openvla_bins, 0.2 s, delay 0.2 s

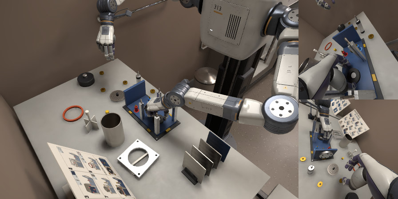R -181 -216 1035, 4 70 71, -10 71 -69, 28, tips 15 25 124, 23 69 125, 6 68 125, -10 41 66, -21 39 59. L 38 72 974, 4 70 71, 86 34 -38, 57, tips 15 -11 125, 23 -83 126, 7 -83 126, -10 -40 66, -22 -39 59. Base. Camera 1678, -3 -70 -71

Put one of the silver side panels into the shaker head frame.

128 128 128 128 128 128 76 128 128 128 128 128 128 128 128 128 128 128 128 128 128 128 130 109 104 128 125 126 64 127 123 128 128 131 128 128 130 128 128 128 128 128 128 128 128 128 128
